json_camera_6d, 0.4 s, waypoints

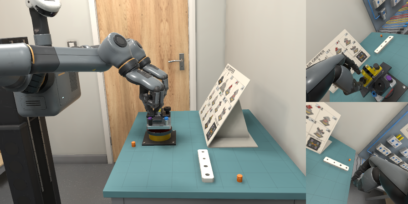R 1 29 776, 6 96 28, 93 5 -35, 0, tips 14 42 121, 24 51 125, 6 44 68, -13 41 61. L 25 -29 1090, 7 96 28, -96 -1 28, 11, tips 17 -28 124, 25 -66 125, 6 -44 75, -13 -40 66. Base. Camera 467, -6 -96 -28
{"right": {"position": [0.001, 0.029, 0.776], "rotation": [0.350, -0.278, 0.894, 0.935, 0.047, -0.352], "gripper": 0.000, "thumb": [0.014, 0.042, 0.121], "index": [0.024, 0.051, 0.125], "middle": [0.006, 0.044, 0.068], "ring": [-0.013, 0.041, 0.061]}, "left": {"position": [0.025, -0.029, 1.090], "rotation": [-0.269, 0.285, -0.920, -0.961, -0.011, 0.277], "gripper": 0.011, "thumb": [0.017, -0.028, 0.124], "index": [0.025, -0.066, 0.125], "middle": [0.006, -0.044, 0.075], "ring": [-0.013, -0.040, 0.066]}, "base": [0.000, 0.000, 0.000]}

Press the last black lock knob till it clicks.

{"right": {"position": [0.001, 0.029, 0.776], "rotation": [0.350, -0.279, 0.894, 0.935, 0.046, -0.352], "gripper": 0.000, "thumb": [0.015, 0.043, 0.121], "index": [0.024, 0.049, 0.124], "middle": [0.006, 0.044, 0.068], "ring": [-0.013, 0.041, 0.060]}, "left": {"position": [0.024, -0.029, 1.090], "rotation": [-0.269, 0.285, -0.920, -0.961, -0.011, 0.277], "gripper": 0.000, "thumb": [0.017, -0.035, 0.124], "index": [0.025, -0.059, 0.125], "middle": [0.006, -0.044, 0.074], "ring": [-0.013, -0.040, 0.066]}, "base": [0.000, 0.000, 0.000]}
